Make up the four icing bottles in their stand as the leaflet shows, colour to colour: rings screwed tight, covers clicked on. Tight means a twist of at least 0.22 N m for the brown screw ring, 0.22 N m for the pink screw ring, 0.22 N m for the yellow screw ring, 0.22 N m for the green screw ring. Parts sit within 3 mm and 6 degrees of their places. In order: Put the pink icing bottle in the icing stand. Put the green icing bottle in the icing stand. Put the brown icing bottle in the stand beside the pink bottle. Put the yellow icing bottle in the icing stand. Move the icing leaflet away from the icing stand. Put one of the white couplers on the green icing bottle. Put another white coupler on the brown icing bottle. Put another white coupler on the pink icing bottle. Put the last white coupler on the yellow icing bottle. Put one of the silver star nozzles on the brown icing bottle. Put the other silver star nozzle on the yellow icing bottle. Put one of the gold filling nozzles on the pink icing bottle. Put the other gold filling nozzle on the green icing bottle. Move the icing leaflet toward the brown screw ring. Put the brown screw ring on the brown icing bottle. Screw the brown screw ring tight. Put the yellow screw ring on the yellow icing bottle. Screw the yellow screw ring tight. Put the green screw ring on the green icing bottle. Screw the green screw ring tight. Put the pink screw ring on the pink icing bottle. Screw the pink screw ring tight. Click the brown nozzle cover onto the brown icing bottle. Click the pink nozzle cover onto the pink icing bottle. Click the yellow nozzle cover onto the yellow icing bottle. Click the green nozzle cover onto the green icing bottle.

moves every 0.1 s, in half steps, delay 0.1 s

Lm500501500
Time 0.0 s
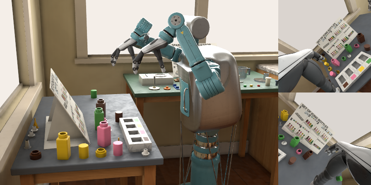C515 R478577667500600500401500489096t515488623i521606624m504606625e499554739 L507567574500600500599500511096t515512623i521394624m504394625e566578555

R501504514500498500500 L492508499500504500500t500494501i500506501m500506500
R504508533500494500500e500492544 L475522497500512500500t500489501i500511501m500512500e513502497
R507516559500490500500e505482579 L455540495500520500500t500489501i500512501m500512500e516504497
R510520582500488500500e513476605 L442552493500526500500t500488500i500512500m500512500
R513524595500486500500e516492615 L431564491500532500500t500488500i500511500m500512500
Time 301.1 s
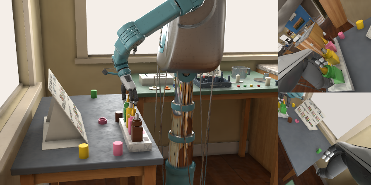C515 R483579777500600500413500451035t516522624i521572626m504572625e573532787 L484618620500600500434500575047t515488624i522425626m504426625e489534584

L502500499500400500500t500499500
L502500499501398502500
L501500502501398502500m500499500
L501500502502398499500t500499500
L501500502503398500500
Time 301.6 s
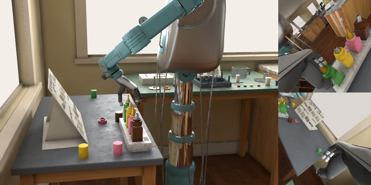C515 R483579777500600500413499451035t516522624i521572626m504572625e573532787 L485618620499600499400499492053t515488624i521419626m504420625e497536571

L500500500501400502500
L500500500501400502500
L500500503503398500500
L500500503501398502500
L500500500501400502500
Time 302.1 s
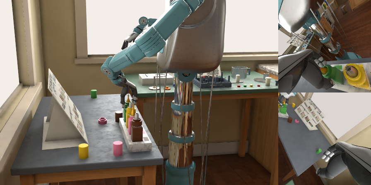C515 R483579777500600499413499451035t516522624i521572626m504572625e573532787 L484618620500600499450499414053t515487624i521419626m504419625e512536554

L501500502501404502500
L501500502501410502500e560500467
L501498504503422503500e566516480
L501498504503436503500
L500500503501458502500e544522498
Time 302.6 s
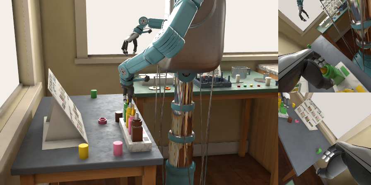C515 R483579777500600500413499451035t516522624i521572626m504572625e573532787 L484618620500600499529499404053t515487624i521419626m504419625e528537546

hold
L500500500
hold
hold
hold
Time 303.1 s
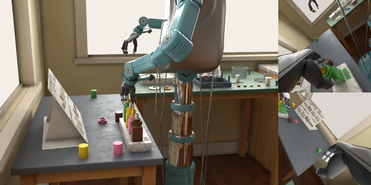C515 R483579777500600500413500451035t516522624i521572626m504572625e573532787 L484618620500600500541500409053t515487624i521419626m504419625e530538546

Lt500496500i500504500m500504500
L500502500503502500500t500495500i500505500m500505500e507506502
Lt500495500i500505500m500505500e508508504
L500502500500502500500t500496500i500506500m500505500
L500500500500504500500t500501500i500506500m500505500
Li500506500m500505500
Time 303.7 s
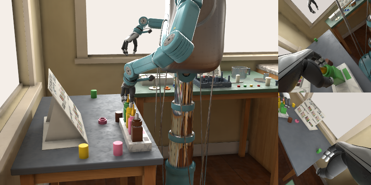C515 R483579777500600500413500451035t516522624i521572626m504572625e573532787 L484618621500600501539501408040t515483624i521428626m504427625e531539546

L500502500500502500500i500506500m500505500
L500502500500502500500i500501500m500505500
L500500500500504500500m500505500
L502500499499508498500t500498500i500503499m499500500
L502500499499518498500t501488499i500510498m500502499
